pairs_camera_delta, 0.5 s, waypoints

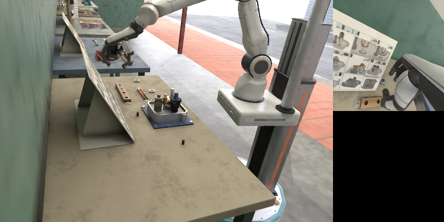R -238 -211 1182, -12 89 43, -99 -15 2, 33, tips 22 29 160, 22 104 162, 9 62 106, -14 57 94, -30 55 84. Base. Camera 534, 9 -89 -45

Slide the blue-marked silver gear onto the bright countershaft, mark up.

position x=-56 y=-15 z=+25 rotation rx=+1.6 ry=-18.1 rz=-9.0 grip=-1 thumb thumb_x=+0 thumb_y=+0 thumb_z=+0 index index_x=+0 index_y=+0 index_z=+1 middle middle_x=+0 middle_y=+0 middle_z=-1 ring ring_x=+0 ring_y=+0 ring_z=+0 little little_x=+0 little_y=+0 little_z=+0 | base forward=+0 left=+0 turn_left=+0.0
